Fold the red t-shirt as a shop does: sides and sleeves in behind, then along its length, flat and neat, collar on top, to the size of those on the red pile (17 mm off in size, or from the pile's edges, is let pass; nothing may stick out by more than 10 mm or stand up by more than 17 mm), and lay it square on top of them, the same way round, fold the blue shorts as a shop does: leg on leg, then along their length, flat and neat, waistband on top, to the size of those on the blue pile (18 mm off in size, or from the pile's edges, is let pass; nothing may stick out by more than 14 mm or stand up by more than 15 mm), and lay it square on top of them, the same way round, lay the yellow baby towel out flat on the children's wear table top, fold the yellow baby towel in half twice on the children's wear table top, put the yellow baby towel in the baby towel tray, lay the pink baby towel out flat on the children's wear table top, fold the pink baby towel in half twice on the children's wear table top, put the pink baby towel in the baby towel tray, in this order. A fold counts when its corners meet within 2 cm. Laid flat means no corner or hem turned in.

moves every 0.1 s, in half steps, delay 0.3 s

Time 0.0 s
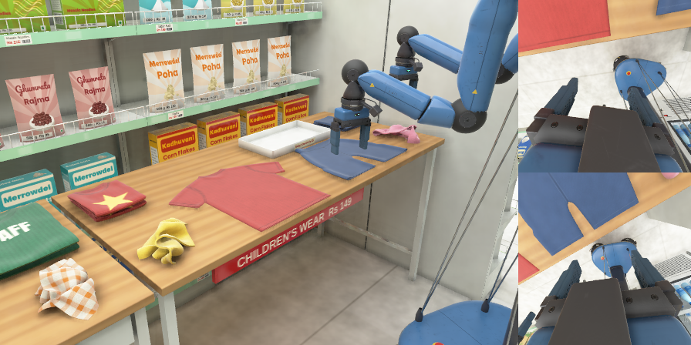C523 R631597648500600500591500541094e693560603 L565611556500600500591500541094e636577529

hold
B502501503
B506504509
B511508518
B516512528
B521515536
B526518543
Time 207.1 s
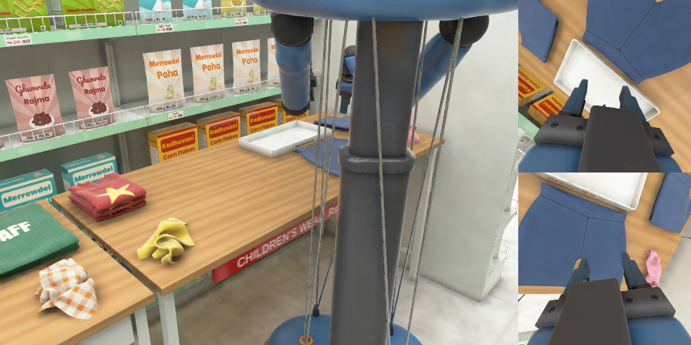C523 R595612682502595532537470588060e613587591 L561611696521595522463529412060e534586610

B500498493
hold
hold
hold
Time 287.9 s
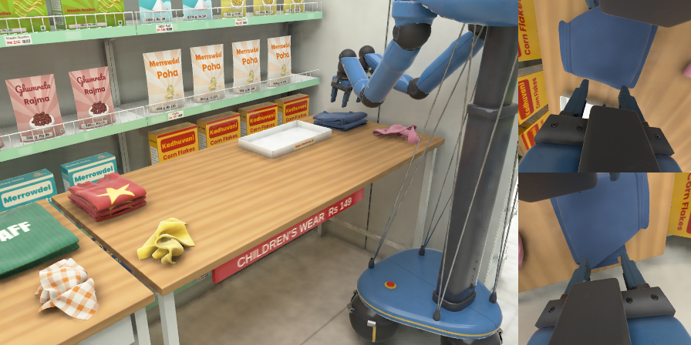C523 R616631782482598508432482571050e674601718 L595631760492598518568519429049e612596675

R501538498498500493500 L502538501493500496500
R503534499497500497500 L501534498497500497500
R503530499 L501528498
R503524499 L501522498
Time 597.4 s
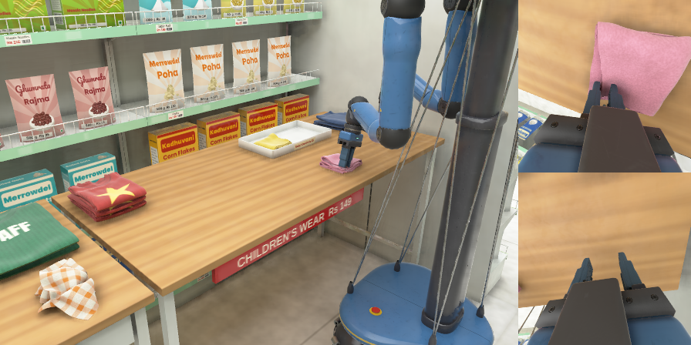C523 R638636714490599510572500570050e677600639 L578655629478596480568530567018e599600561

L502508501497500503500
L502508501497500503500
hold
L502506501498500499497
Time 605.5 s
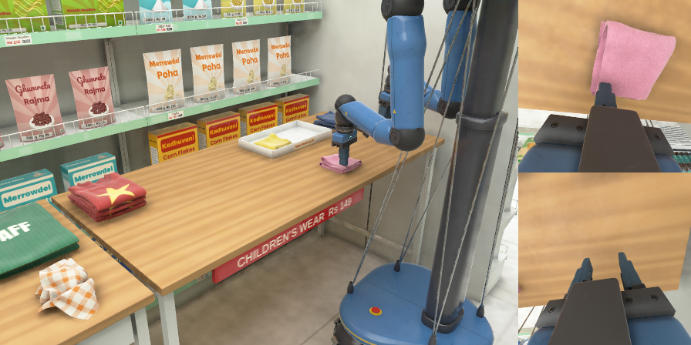C523 R638636714490599510572500570050e677600639 L576654626504600504571494570000e606598551

L497510495
L497508497
hold
L499502497
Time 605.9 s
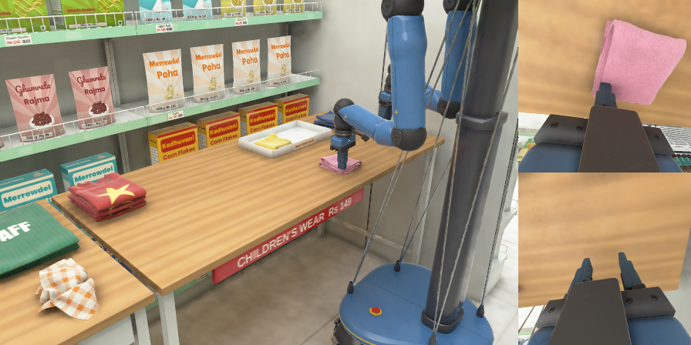C523 R638636714490599510572500570050e677600639 L575656625503600504572495570000e607598550

L499494497
L499486497501500498500
L498478499
L498474499501500498514
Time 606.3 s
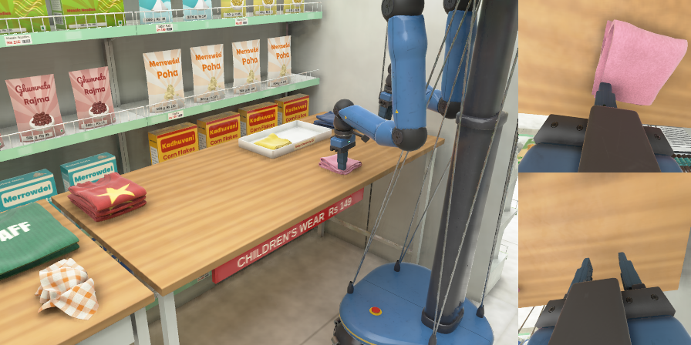C523 R638636714490599510572500570050e677600639 L575655624504600504572495570000e607598550

L496472499505500497507
L494472498508500496509
L491474497509498497500
L489476496511498498510
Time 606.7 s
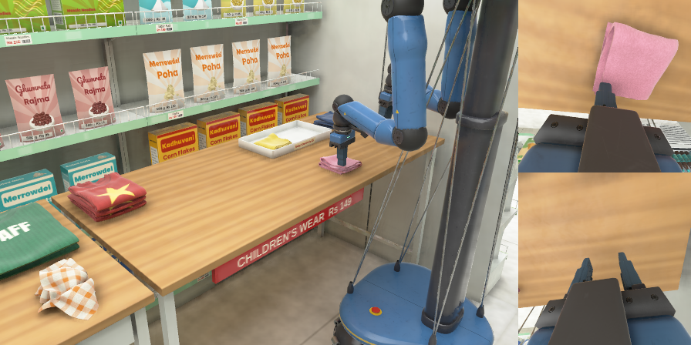C523 R638636714490599510572500570050e677600639 L574650624505600506572492569000e608597550

L487478496512500496500
L485480495512500496507
L485484495509498497500
L485488495509498497500
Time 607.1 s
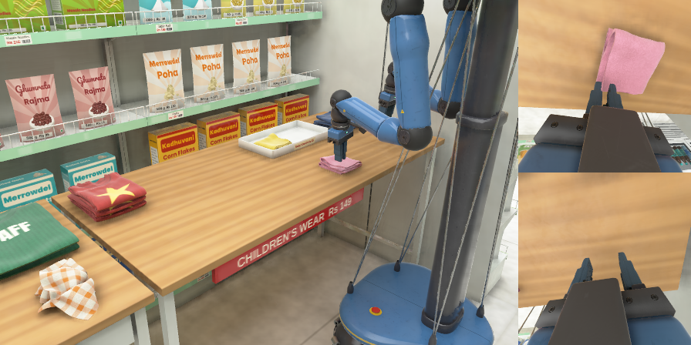C523 R638636714490599510572500570050e677600639 L571644623509598516571483569020e612597549

L487490494507500498500
L489492494505500497500
L492496497
hold
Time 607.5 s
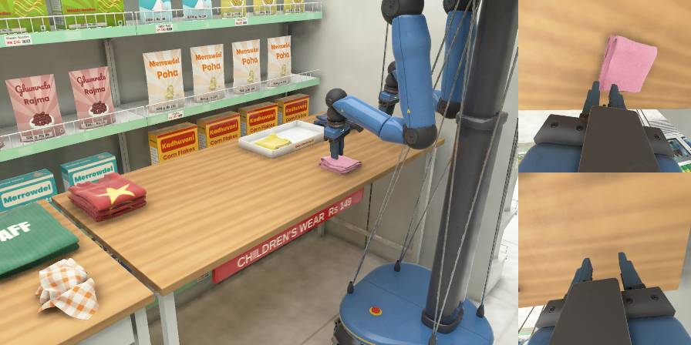C523 R638636714490599510572500570050e677600639 L568641622511597522570477568020e615596550

hold
hold
R493500489 L492496497501500503500
R486500480497500501500 L484492492
R481500475 L479492489499500502500
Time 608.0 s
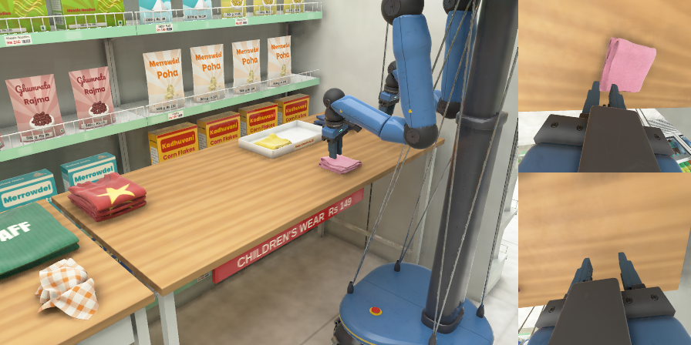C523 R638636714490599510572500570050e677600639 L568641622511597523569476568020e616597551

R478500471497500501500 L475490487499500504504
R474500470 L473488487
R473502468497500501500 L469490485499498504500
R474502466496500501500 L467490487499498504500
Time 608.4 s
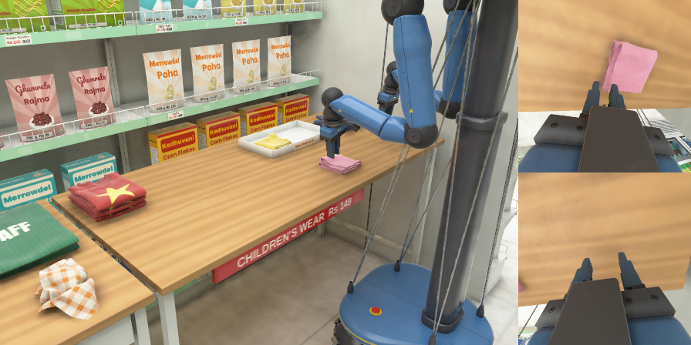C523 R635636710489599509572501570050e679600637 L564640620510597523570477568020e616597553

R472500463496500501500 L467488485499500504504
R469502460495500503500 L463486483498500506500
R466504457 L461488485498500506500
R465504454495500503500 L459488484499500504500
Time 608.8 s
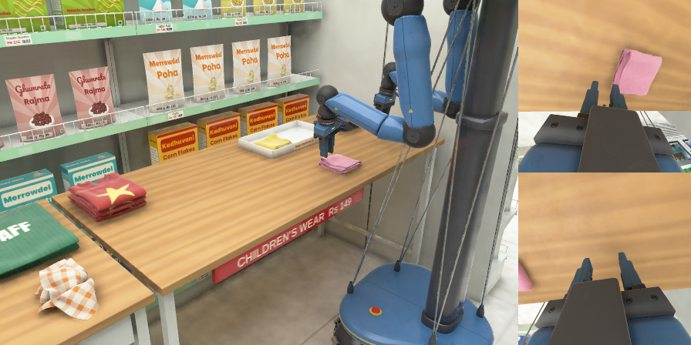C523 R629636703489599507572503570050e681599637 L557637617507597523570479568028e615598557

R465502454 L459490484501498504504
R463502452495500503500 L457490483500498506500
R463504452 L457490483498500506500
R463504452495500503500 L457490483498500506500
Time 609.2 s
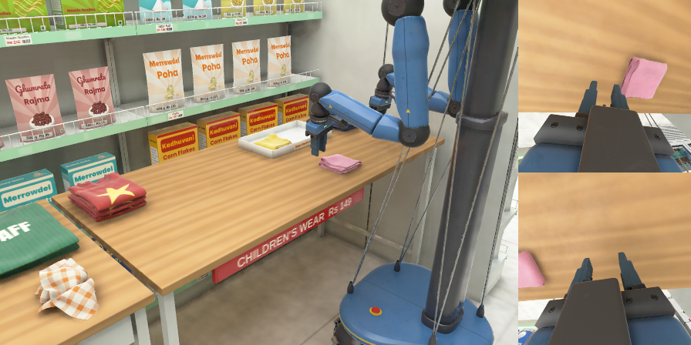C523 R621637693488599504572506569050e684599637 L548634613503597522570482569032e612599562

R462502451495500503500 L457490483497500508503
R462504451495500503500 L459490484498500506500
R462504451493500502500 L459492484498500506500
R463504454494500500500 L461492485498500506500
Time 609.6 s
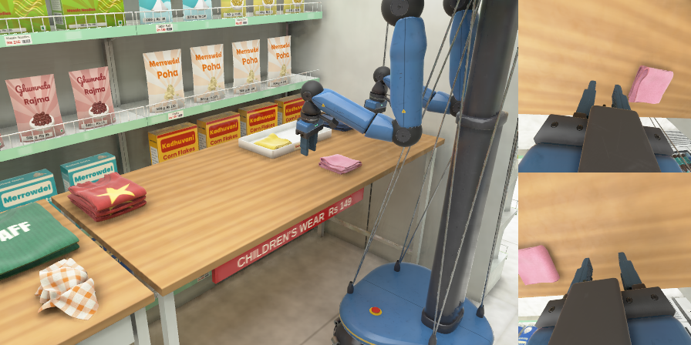C523 R613638682487599501572509569050e686599640 L538632609499598522571485569035e608600566

R463506452494502500500 L464492488498500506500
R465506452493502502500 L466494489499498504500
R467506453 L468496489499498504505
R469508454496500501500 L470496490501500504500
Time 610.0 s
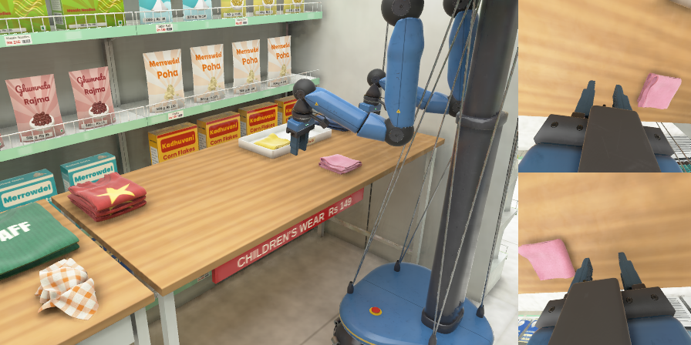C523 R604639671487599497572512568050e683600643 L529630606495598521572489569035e602600568

R470508456494502500500 L472496490501500504500
R472508459494502500500 L475498492499500504500
R473510461494500500496 L479498493
R475510468495500503500 L489498496499500502500
